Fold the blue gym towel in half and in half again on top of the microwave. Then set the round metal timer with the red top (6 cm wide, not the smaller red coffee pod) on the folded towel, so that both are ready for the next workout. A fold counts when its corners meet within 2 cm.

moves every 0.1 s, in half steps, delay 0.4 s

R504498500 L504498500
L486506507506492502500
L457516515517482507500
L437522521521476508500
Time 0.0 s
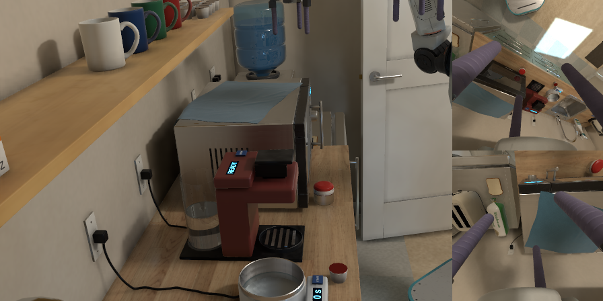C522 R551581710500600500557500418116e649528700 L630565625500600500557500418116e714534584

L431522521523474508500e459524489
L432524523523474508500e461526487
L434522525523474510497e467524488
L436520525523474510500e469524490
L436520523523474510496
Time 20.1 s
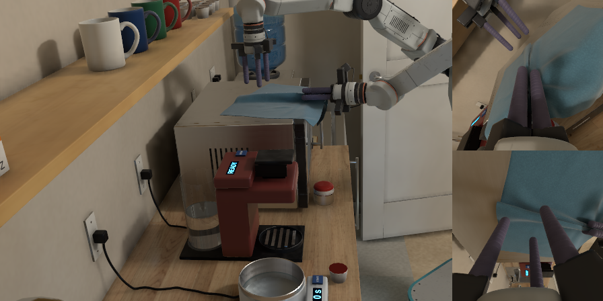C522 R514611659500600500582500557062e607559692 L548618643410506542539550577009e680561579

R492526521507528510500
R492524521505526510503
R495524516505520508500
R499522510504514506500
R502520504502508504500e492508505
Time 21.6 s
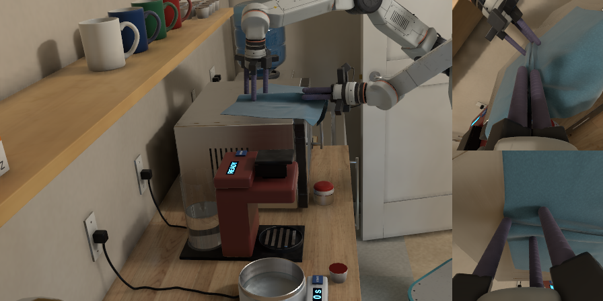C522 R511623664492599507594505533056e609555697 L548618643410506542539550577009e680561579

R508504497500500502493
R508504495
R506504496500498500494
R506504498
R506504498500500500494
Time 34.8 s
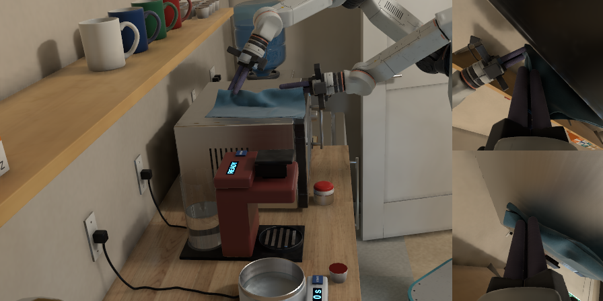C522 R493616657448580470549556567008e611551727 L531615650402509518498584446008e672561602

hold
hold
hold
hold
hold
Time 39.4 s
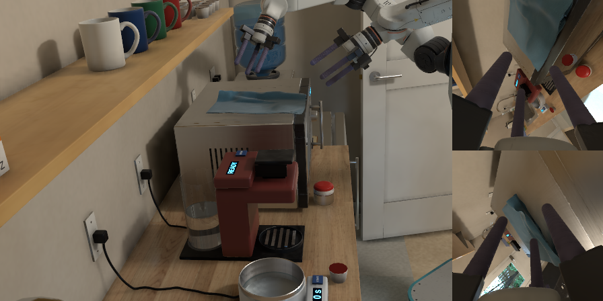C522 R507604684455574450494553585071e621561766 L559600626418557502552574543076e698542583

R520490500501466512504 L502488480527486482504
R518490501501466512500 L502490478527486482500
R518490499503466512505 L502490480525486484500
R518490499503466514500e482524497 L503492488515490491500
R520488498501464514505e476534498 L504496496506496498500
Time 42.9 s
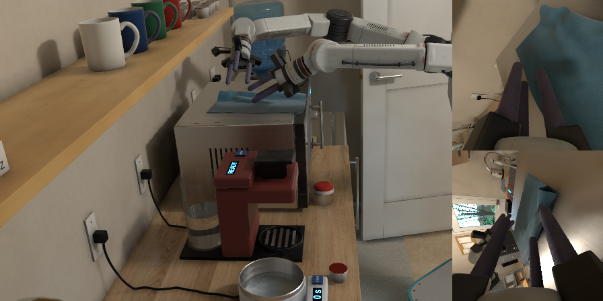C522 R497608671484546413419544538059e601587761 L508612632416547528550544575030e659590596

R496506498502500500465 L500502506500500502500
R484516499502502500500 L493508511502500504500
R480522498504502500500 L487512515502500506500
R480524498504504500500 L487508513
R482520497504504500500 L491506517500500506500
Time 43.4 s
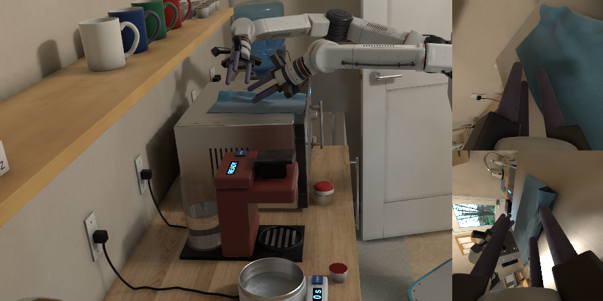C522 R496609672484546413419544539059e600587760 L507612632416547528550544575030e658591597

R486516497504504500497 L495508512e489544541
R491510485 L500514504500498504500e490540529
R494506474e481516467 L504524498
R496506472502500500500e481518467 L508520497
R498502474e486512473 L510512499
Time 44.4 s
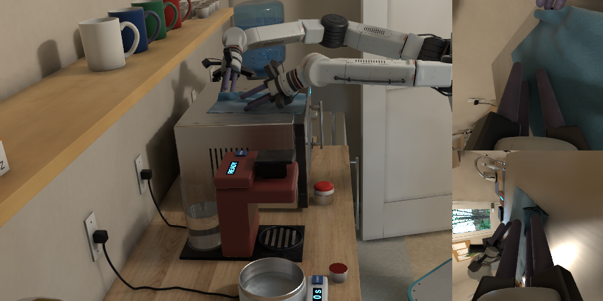C522 R488618664482550416421543543021e594590748 L501619636414542528547546575030e655602605

R503500516
R504498522
R503498520
R503498518
R503498518
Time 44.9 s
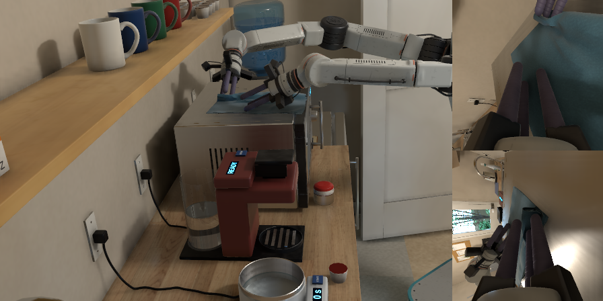C522 R487620664482550415421543543021e594591748 L502619636414542528547546576030e655602605

R504498520
R503494518
R505482516
R513470511500500500518
R529458508
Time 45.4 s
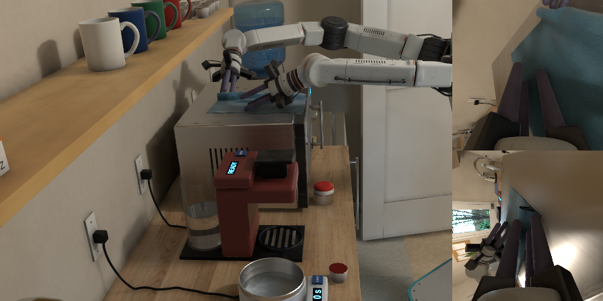C522 R487620670481550415421543543021e594592751 L501619636414542528547546576030e655602605

R536456505
R526470502
R510490499
hold
hold
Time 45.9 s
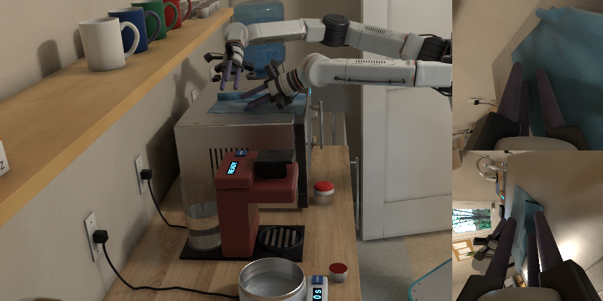C522 R491612673481550415421543543039e598589756 L502619636414542528547546575030e655602605

hold
hold
R485494465494496502485
R467490432490494503500
R470500422494496500500
R483508437496498500500 L508504497
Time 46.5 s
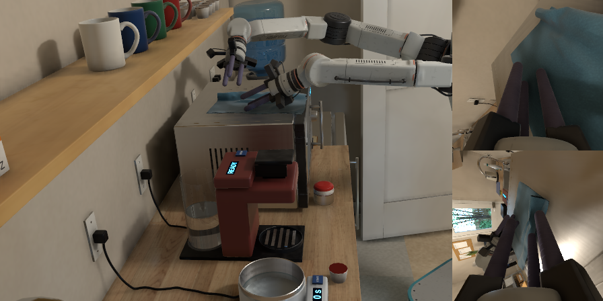C522 R492611673482550415421543543039e598589757 L502619636414542528547546575030e655602605

R493516462
R499526482 L510504503500500498500
R502530496
R504530504
R507520514
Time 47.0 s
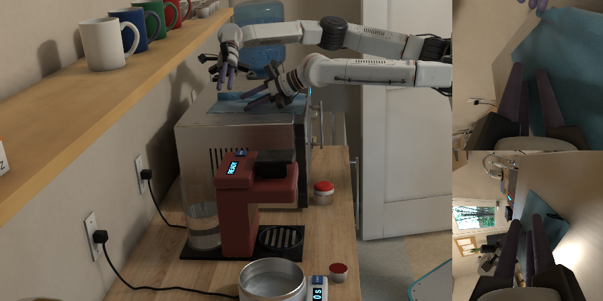C522 R485611658485546412419545538024e591591739 L501619636414542528547546576030e655602605

R510510521
R508500527 L510504501
R510498527
R510498527
R510496525
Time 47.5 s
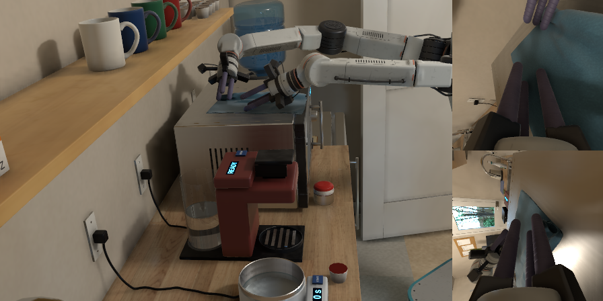C522 R485619658484545412419545538024e591594743 L501619636414542528547546575030e655602606

R509486517
R513476509502500500515
R529460508
R543452509
R533468508 L510504501
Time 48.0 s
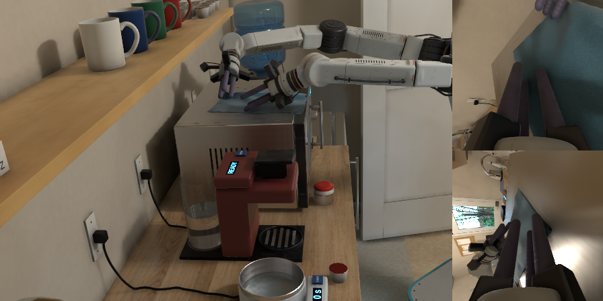C522 R487618666484545412419545538024e593594748 L501619636414542528547546575030e654602606

R512488503
hold
hold
R504498498
hold
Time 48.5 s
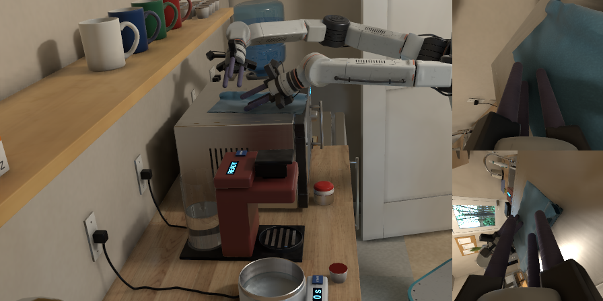C522 R493610668484546413419544538039e597591755 L502619637414542528547546575030e654602606

hold
R527496488498504500521 L512498499
R552494474498506502500 L516492499
R560490473498506502540 L524484498
R554490476498506500533 L536474495
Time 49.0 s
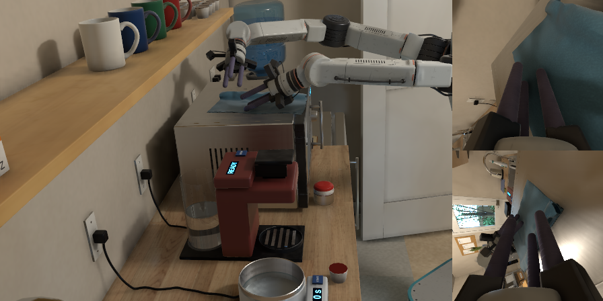C522 R493610668484546413419545538039e597591755 L501619637414542528547546575030e654602606

R549492478498504500500 L543468491
R545494479498504500500 L543468491
R545498479498506500518 L548468496504500498500
R547500478498504500500 L561470505512496493500
R549502478498504500500 L573472509515494491500
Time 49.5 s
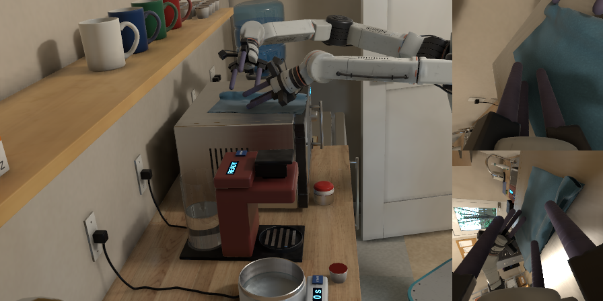C522 R504609662479544413421545542082e604593768 L506616636414542528547546576030e658596593

R537512483 L583470510519492491500
R519524493500502500500 L591464509521492488500
R506526500 L595462511523492486500
R502520500 L595462511525490484500
R502510504 L573472511537482481500e529492464
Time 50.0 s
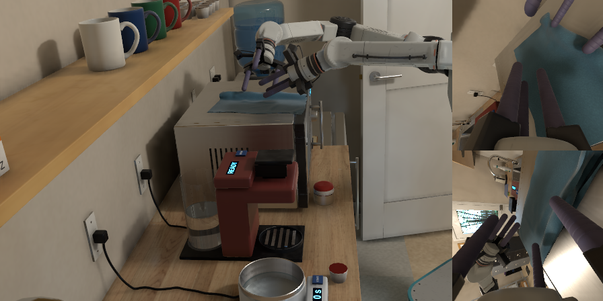C522 R516610656475542413423545544100e608596775 L521608636415544529546536581030e669581578

R505504510 L535488505556472476500e494546470
R501502516500498500500 L506500502568464473500e472580478
R498502522 L498502498568462473500e475572486
R498500530 L500500498568462475500
R503500536502498500500 L504496502568460475500
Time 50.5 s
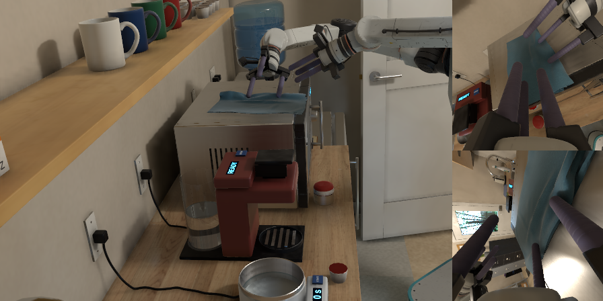C522 R517615656474542413423545545100e608598776 L543599639417546530536504593030e679575566

R503500538 L506496502568460475500
R499500542500498500500 L504498502568462475500
R499500540 L502498500570460475500
R502500524 L502498498570460475500
R503500508502498500500 L504498500566462475500
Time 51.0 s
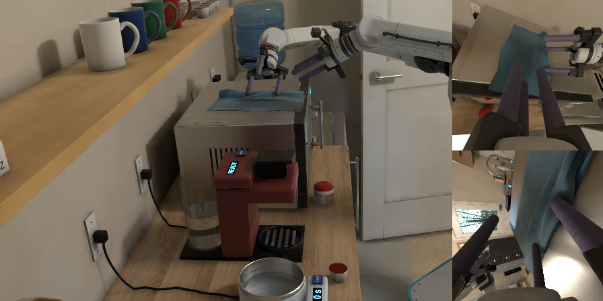C522 R516615664476542413422545544099e610601779 L543600639417547531495439579030e675587563

L504498498543474485500
L504498498516490495500
hold
hold
hold
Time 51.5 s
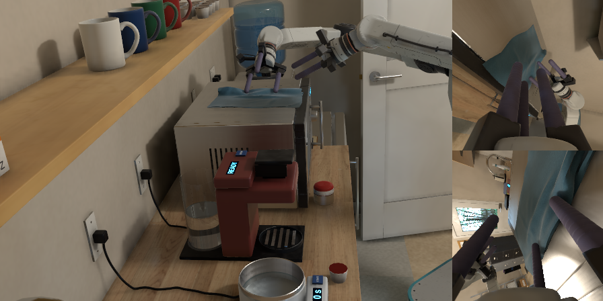C522 R516615670477542412421545542099e612603781 L543600639417547531457412520030e673593563

hold
hold
L502498498
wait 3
R502500522
R499500546500498500500
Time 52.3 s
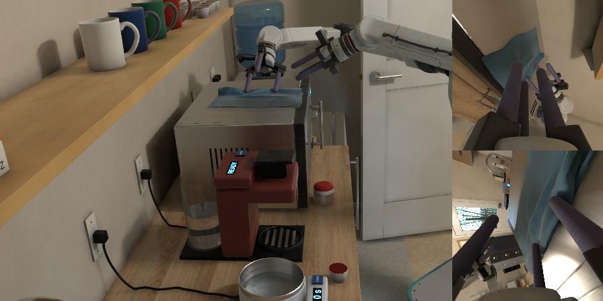C522 R516615670477542412421545542099e612603781 L542600638417547530456412516030e673593563

R501500562500496500500
R505500568500496500500
R509500571500496500500
R516500573502494498500
R517500571
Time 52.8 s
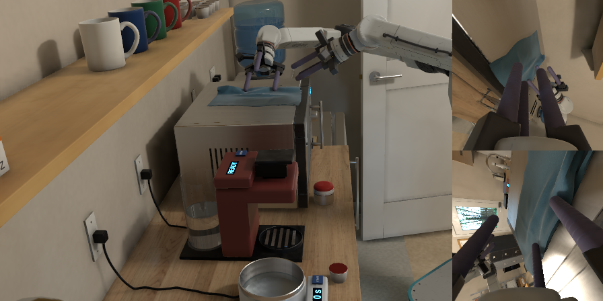C522 R515615679478542412421545541099e614606783 L542600638417547531456412516030e673593563

R517500569502496500500
R517500565500494500500
R514500559
R512500547502496500500
R511500535
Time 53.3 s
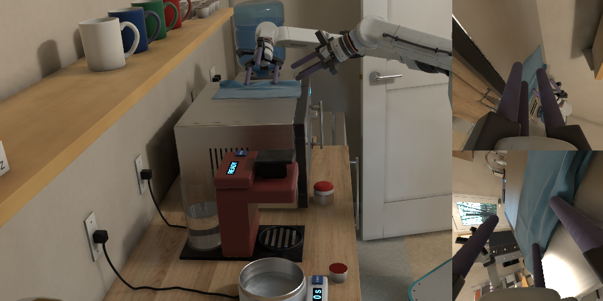C522 R518615698481542411419545538099e619613789 L542600638417547530456412516030e673593563

R508500523
R505498514
R504490506
R504480502498500500490
R503466492486500503490 L504496500
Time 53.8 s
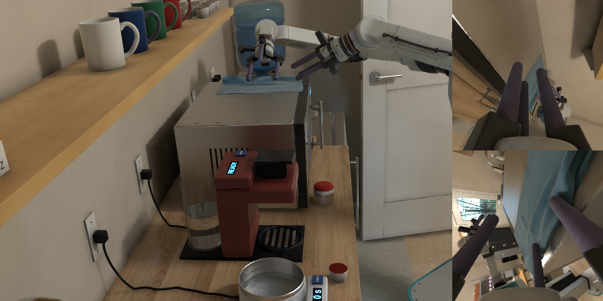C522 R520615710484542411418545536099e622617791 L542600638417547531456412516030e673593563

R503458482474500504490
R500474470468500506483
R499494460466500507472 L504498500
R499508456466500507500
R497510458468502506500
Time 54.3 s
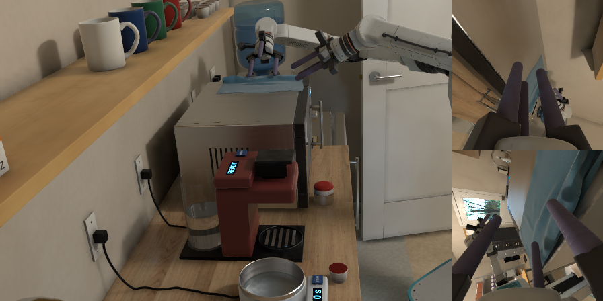C522 R520609709483533407418547531088e622618791 L542600638417547530456412516030e673593563

R500504474480502504500
hold
R506496500498500500500
hold
hold
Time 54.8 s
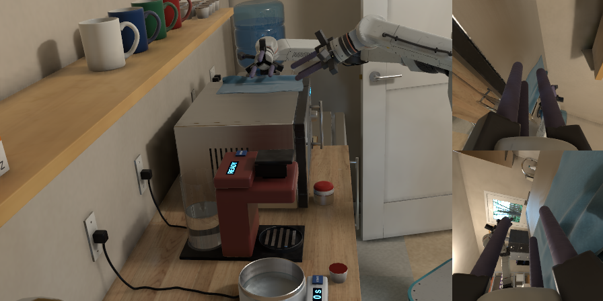C522 R518610699482506402415550519060e623621791 L542600638417547530456412516030e673593563

hold
hold
hold
R506496498
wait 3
R504510498498500500505
R504522494496500500500
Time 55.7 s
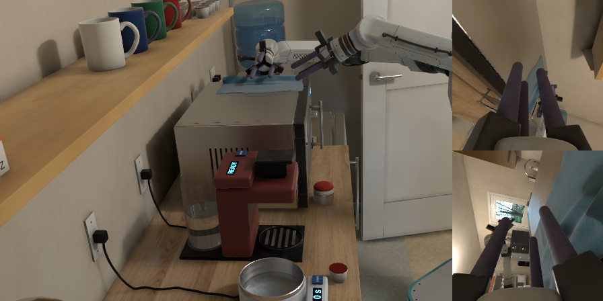C522 R519610699482505402415550518060e623621791 L542600639417547530456412516030e673593563

R504524496
R504518498
R506514500
R506508500500500502494
R504508500
R502510500500500502490
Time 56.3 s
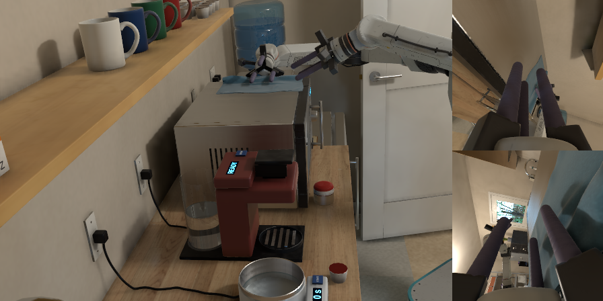C522 R518615698482504402415550517065e624622791 L542600639417547530456412516030e673593563

R502508502
R502506502498500502492
R504508502
R504506500498500502494
hold
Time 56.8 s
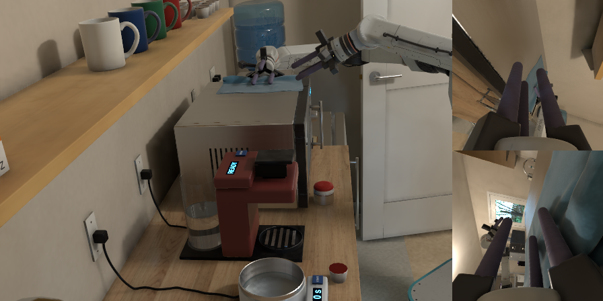C522 R519616698482505402415550518053e624621791 L542600638417547530456412516030e673593563

R504506500498500502494
hold
R504506500498500502494
hold
R504506502498500502494
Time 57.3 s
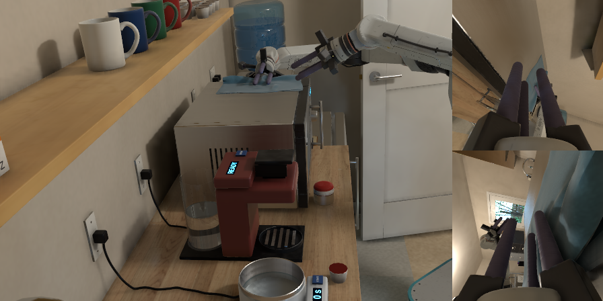C522 R519618698482505402416551518033e624622791 L542600639417547530456412516030e673593563

R504508502
R504506500498500502493
R504508500
R504506502
R504506502498500502494
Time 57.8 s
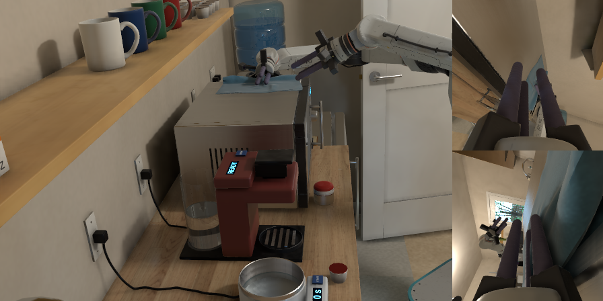C522 R519619698482505402416550518019e624622792 L542600638417547530456412516030e673593563

R504506500498500502494
R502506500496500500495
R502506502496498500495
R504506502498498502495
R504506500498500502500
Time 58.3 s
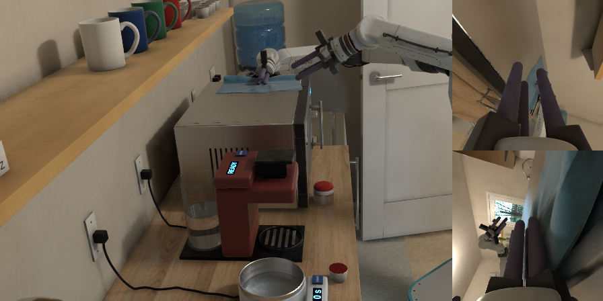C522 R519619698481505402415550519009e624622792 L543600638417547530456412516030e673593563

hold
R504504502
R504502500
hold
hold
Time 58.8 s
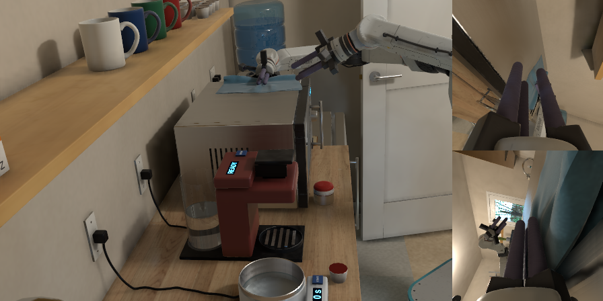C522 R519619698482505402415550518009e624622791 L542600639417547530456412516030e673593563

R504502502498500502510
R504502502498500502507
R504502500
hold
hold
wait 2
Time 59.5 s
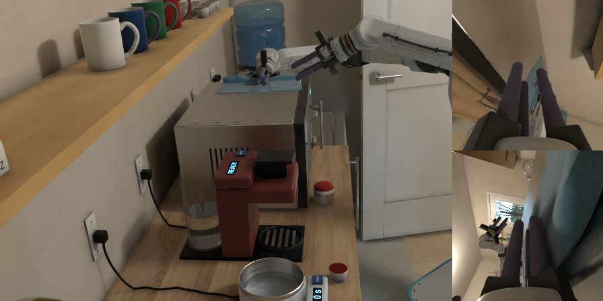C522 R519619698482505402415550518018e624622791 L542600638417547530456412516030e673593563

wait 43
R504502500496500500513
R504500500
R504498500498500502525
R506500500
R506502500496500502512
R504500500
R504502502496500502512
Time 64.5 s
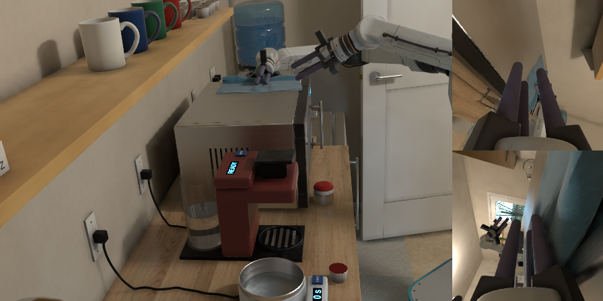C522 R518617698482505402415550518039e624622791 L543600639417547530456412516030e673593563

R504500502
R502500500496500502506
R504494500502500502500
R504490498508500499503
R504482496514500499500
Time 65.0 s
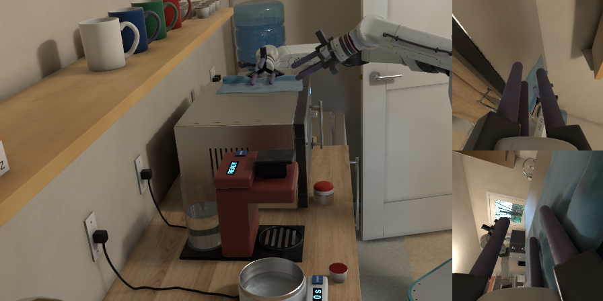C522 R519616698482505402416550518061e623621791 L543600638417547530456412516030e673593563

R506480494518500499500
R506486494
hold
hold
hold
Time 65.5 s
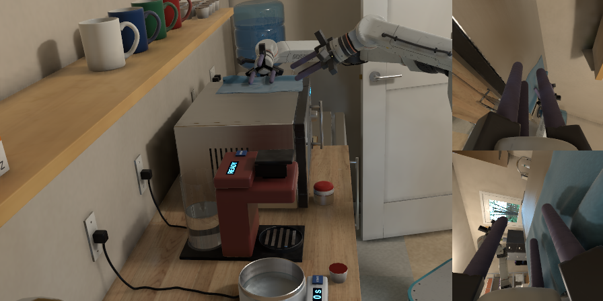C522 R518614697482516403416550524070e622619791 L542600639417547530456412516030e673593563

R504506500
R506512498
R506512498
R504510498502500500494
R504506500
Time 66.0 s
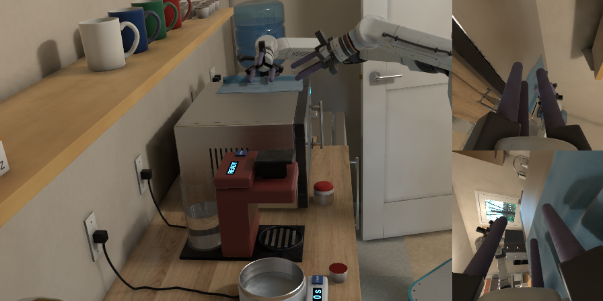C522 R518614697482517403416549524070e622619790 L542600639417547530456412516030e673593563

R504506500500500500490
R504506500500500500490
R504504500500500500491
hold
R504502502502500500494
